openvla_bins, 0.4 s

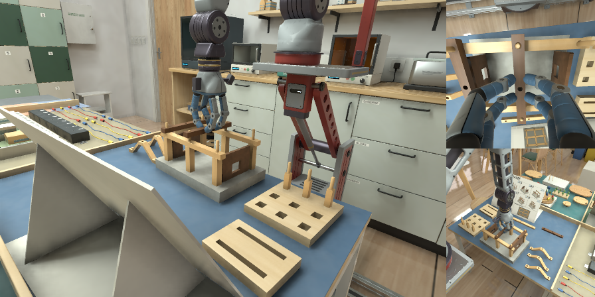R -39 -65 733, -2 93 36, 71 27 -65, 11, tips 18 -15 146, 18 13 145, -18 13 146, -18 -14 145. Base. Camera 356, 3 -93 -36

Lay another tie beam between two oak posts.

128 131 129 128 128 128 0 128 128 128 128 128 128 128 128 128 128 128 128 128 128 128
